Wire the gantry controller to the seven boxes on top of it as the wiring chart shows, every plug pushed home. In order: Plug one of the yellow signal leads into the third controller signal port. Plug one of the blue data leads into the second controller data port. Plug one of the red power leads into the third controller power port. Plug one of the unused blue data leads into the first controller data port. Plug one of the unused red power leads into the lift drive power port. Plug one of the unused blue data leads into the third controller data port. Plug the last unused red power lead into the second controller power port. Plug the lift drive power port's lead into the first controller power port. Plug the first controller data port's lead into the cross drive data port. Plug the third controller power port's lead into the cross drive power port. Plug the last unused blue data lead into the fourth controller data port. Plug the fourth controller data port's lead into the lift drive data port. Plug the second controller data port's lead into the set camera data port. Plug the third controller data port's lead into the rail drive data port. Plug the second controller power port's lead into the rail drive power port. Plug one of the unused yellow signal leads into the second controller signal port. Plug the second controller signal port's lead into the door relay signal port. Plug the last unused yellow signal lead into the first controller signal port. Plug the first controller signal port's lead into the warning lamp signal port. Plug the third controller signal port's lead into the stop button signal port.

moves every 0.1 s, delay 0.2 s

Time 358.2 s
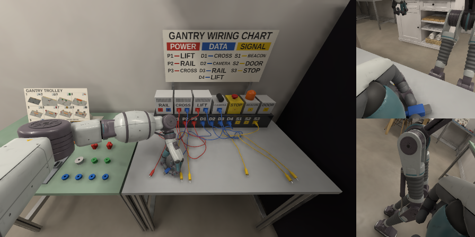C536 R619650193500600496400500501012t524536633i526581636m508554593e641499145 L487653336470589465424500565005t525462633i527427636m509446593e398575318 E500537

L500502499t501485493i503514491
Lt501483492i503515491m500500496
Lt501482493i503517491m500500496
Lm500500496
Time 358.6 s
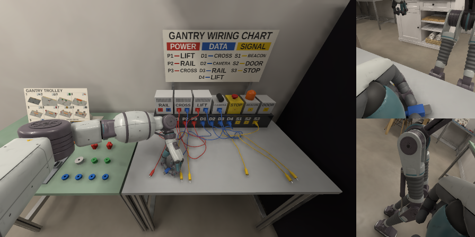C536 R619650193500600496400500501012t524536633i526581636m508554593e641499144 L487653336470589465424500565003t525460632i527428635m509446590e398575317 E500537

Lm500500496
Lm500500496
hold
L500499500t502483491m500500496
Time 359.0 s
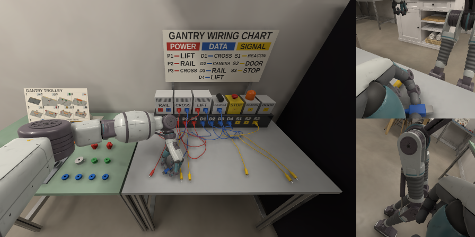C536 R619650193500600496400500501012t524536633i526581636m508554593e640499145 L487653336470589465424500565002t525459633i535429635m509445585e398575318 E500537

L499497499
L499493499t503483491i495516490m500499497
L499488500t503487494i494513493m500499497
L500486501t503491496i495510495m500499497
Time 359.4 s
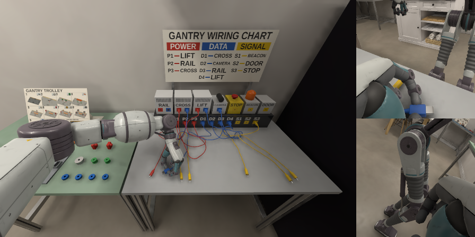C536 R619650193500600496400500501012t524536633i526581636m508554593e640499144 L487652336470589465424500565002t525459633i535429635m509445581e397575317 E500537

L500491501t502493497i500508496m500499498
hold
Lm500500501
hold
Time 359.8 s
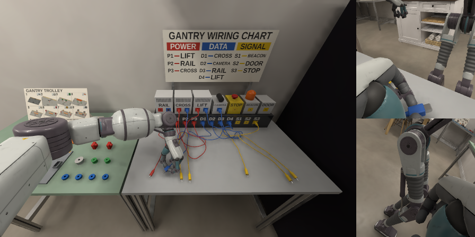C536 R619650193500600496400500501012t524536633i526581636m508554593e641499145 L487648336470589465424500565003t526460633i527428636m509444577e396573317 E500537

L500499500
L500495499
L500491499
L500487500
L500485501500499501500e498490502
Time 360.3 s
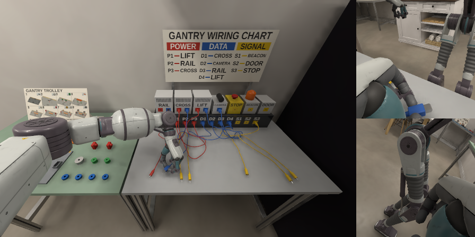C536 R619650193500600496400500501012t524536633i526581636m508554593e641499144 L487646336470589465424500565003t526460633i527428636m509444578e396572317 E500537

L500487503500495501500e495489500
L500488505501489502500
L499484508502481503500
L498481511502475503500
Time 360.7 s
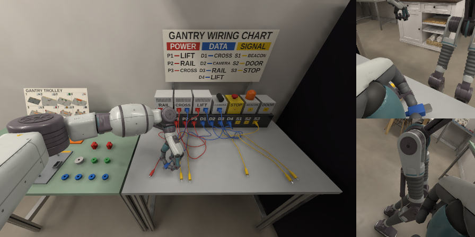C536 R619649193500600496400500501012t524536633i526581636m508554593e640499144 L487641336470588464422499563003t526460633i527428636m509444578e395569318 E500537

L497481513502472503500t502490496i502510495e471487486
L497484514502471503500t502488495i502511494e472486486
L497486516501470503500t502486494i503513493e473487485
L497488517501470502500t502484493i503515492e474489484
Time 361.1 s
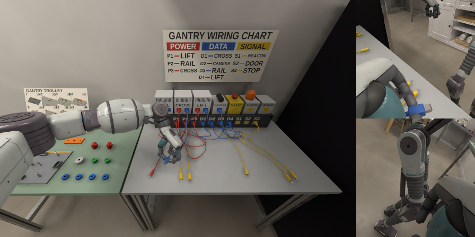C536 R619650193500600496400500501012t524536633i526581636m508554593e641499144 L487633341480588457405492529003t526460633i527428636m509444578e383563312 E500537

L497489516501471502500t502482491i503516490e475489484
L496490516500471502500i502517490e477490484
L496491515500471502500e478488484
L497491516500470502500t502483492e479486484
